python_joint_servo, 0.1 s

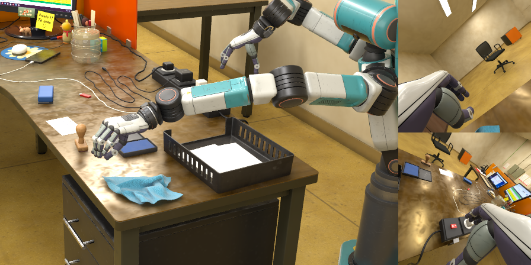R joints 127 14 -82 102 -105 97 -93, 547 79 171, 0 0 -100, 100 0 0, 93, tips 15 -10 122, 21 103 119, 4 105 123, -13 105 119, -28 101 98. L joints -51 134 33 43 62 -29 78, 782 666 87, 36 37 -86, -61 -61 -51, 23, tips 15 -29 122, 21 -66 123, 4 -66 123, -13 -67 119, -28 -68 108. Torso joints 144. Camera 170 2119 858, 22 -89 -41, -96 -26 5
right.servo_j([2.221, 0.241, -1.433, 1.786, -1.826, 1.697, -1.629])
right.gripper.move(0.093)
right.move_thumb(0.015, -0.010, 0.122)
right.move_index(0.021, 0.103, 0.119)
right.move_middle(0.004, 0.105, 0.123)
right.move_ring(-0.013, 0.105, 0.119)
right.move_little(-0.028, 0.101, 0.098)
left.servo_j([-0.895, 2.333, 0.575, 0.756, 1.074, -0.504, 1.369])
left.gripper.move(0.023)
left.move_thumb(0.015, -0.029, 0.122)
left.move_index(0.021, -0.066, 0.123)
left.move_middle(0.004, -0.066, 0.123)
left.move_ring(-0.013, -0.067, 0.119)
left.move_little(-0.028, -0.068, 0.108)
torso.move(0.144)

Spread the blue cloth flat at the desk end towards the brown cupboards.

right.servo_j([2.221, 0.241, -1.433, 1.787, -1.826, 1.697, -1.628])
left.servo_j([-0.779, 2.289, 0.597, 0.837, 1.265, -0.608, 1.131])
left.move_index(0.021, -0.067, 0.123)
left.move_middle(0.004, -0.067, 0.123)
left.move_ring(-0.012, -0.067, 0.119)
